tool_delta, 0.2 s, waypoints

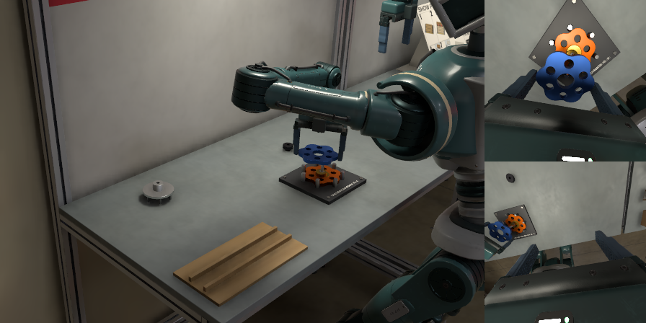R 432 486 1647, 1 100 0, 70 -1 72, 110. L 216 713 1421, 0 100 0, 97 0 -26, 104. Base. Camera 818, 1 46 89, 100 -3 0

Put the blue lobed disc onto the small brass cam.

R500500500 L526507514501500503490 B500500500
